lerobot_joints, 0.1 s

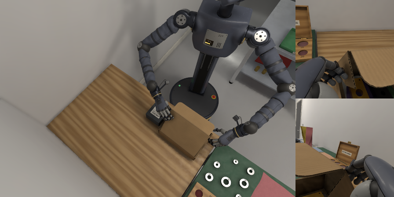R joints 32 44 -47 95 98 -18 -16, 581 -96 201, 18 70 -69, 80 30 52, 51, tips 15 14 125, 21 80 125, 4 80 125, -13 81 122, -27 83 109. L joints 55 50 -68 81 107 -37 8, 607 181 181, -15 -64 -75, -97 23 0, 54, tips 15 -12 124, 21 -80 125, 4 -82 126, -13 -83 122, -28 -85 110. Torso joints 815. Base. Camera 1051 4 1386, -39 -21 -89, -39 92 -5
{"right_j1.pos": 31.8, "right_j2.pos": 44.1, "right_j3.pos": -47.4, "right_j4.pos": 95.4, "right_j5.pos": 97.8, "right_j6.pos": -18.3, "right_j7.pos": -16.1, "right_grip.pos": 54, "right_thumb_x.pos": 15.1, "right_thumb_y.pos": 13.8, "right_thumb_z.pos": 125.1, "right_index_x.pos": 21.0, "right_index_y.pos": 80.3, "right_index_z.pos": 125.5, "right_middle_x.pos": 3.9, "right_middle_y.pos": 80.2, "right_middle_z.pos": 125.2, "right_ring_x.pos": -12.7, "right_ring_y.pos": 81.1, "right_ring_z.pos": 121.7, "right_little_x.pos": -27.4, "right_little_y.pos": 82.7, "right_little_z.pos": 109.0, "left_j1.pos": 55.3, "left_j2.pos": 50.3, "left_j3.pos": -68.1, "left_j4.pos": 80.7, "left_j5.pos": 106.9, "left_j6.pos": -36.9, "left_j7.pos": 7.6, "left_grip.pos": 56, "left_thumb_x.pos": 14.7, "left_thumb_y.pos": -12.2, "left_thumb_z.pos": 124.4, "left_index_x.pos": 20.8, "left_index_y.pos": -80.4, "left_index_z.pos": 125.5, "left_middle_x.pos": 3.7, "left_middle_y.pos": -81.9, "left_middle_z.pos": 125.7, "left_ring_x.pos": -12.8, "left_ring_y.pos": -82.6, "left_ring_z.pos": 122.1, "left_little_x.pos": -27.7, "left_little_y.pos": -84.6, "left_little_z.pos": 109.6, "t1.pos": 814.9, "forward.pos": 0.0, "left.pos": 0.0, "turn_left.pos": 0.0}

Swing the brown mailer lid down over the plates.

{"right_j1.pos": 28.0, "right_j2.pos": 43.2, "right_j3.pos": -45.3, "right_j4.pos": 96.5, "right_j5.pos": 98.9, "right_j6.pos": -16.2, "right_j7.pos": -23.3, "right_grip.pos": 38, "right_thumb_x.pos": 15.1, "right_thumb_y.pos": 16.6, "right_thumb_z.pos": 124.1, "right_index_x.pos": 20.7, "right_index_y.pos": 75.8, "right_index_z.pos": 125.0, "right_middle_x.pos": 3.9, "right_middle_y.pos": 80.1, "right_middle_z.pos": 125.5, "right_ring_x.pos": -12.7, "right_ring_y.pos": 80.9, "right_ring_z.pos": 121.7, "right_little_x.pos": -27.5, "right_little_y.pos": 83.2, "right_little_z.pos": 109.1, "left_j1.pos": 54.0, "left_j2.pos": 50.4, "left_j3.pos": -67.9, "left_j4.pos": 80.7, "left_j5.pos": 107.0, "left_j6.pos": -36.4, "left_j7.pos": 6.0, "left_grip.pos": 81, "left_thumb_x.pos": 14.8, "left_thumb_y.pos": -2.0, "left_thumb_z.pos": 124.3, "left_index_x.pos": 21.8, "left_index_y.pos": -98.4, "left_index_z.pos": 124.5, "left_middle_x.pos": 3.7, "left_middle_y.pos": -91.5, "left_middle_z.pos": 125.5, "left_ring_x.pos": -12.8, "left_ring_y.pos": -92.1, "left_ring_z.pos": 121.3, "left_little_x.pos": -27.5, "left_little_y.pos": -92.1, "left_little_z.pos": 108.3, "t1.pos": 814.8, "forward.pos": 0.0, "left.pos": 0.0, "turn_left.pos": 0.0}
